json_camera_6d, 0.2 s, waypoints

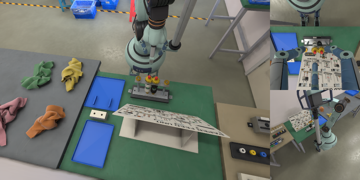R 80 -161 573, 3 48 88, 76 56 -33, 60, tips 0 -38 146, 33 19 147, -33 19 147. Base. Camera 1484, -3 -48 -88
{"arm": {"position": [0.080, -0.161, 0.573], "rotation": [0.648, -0.676, 0.350, 0.761, 0.558, -0.332], "gripper": 0.060, "thumb": [0.000, -0.038, 0.146], "index": [0.033, 0.019, 0.147], "middle": [-0.033, 0.019, 0.147]}, "base": [0.000, 0.000, 0.000]}

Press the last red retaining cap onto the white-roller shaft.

{"arm": {"position": [0.081, -0.167, 0.560], "rotation": [0.649, -0.677, 0.348, 0.761, 0.559, -0.330], "gripper": 0.060, "thumb": [0.000, -0.038, 0.146], "index": [0.033, 0.019, 0.147], "middle": [-0.033, 0.019, 0.147]}, "base": [0.000, 0.000, 0.000]}
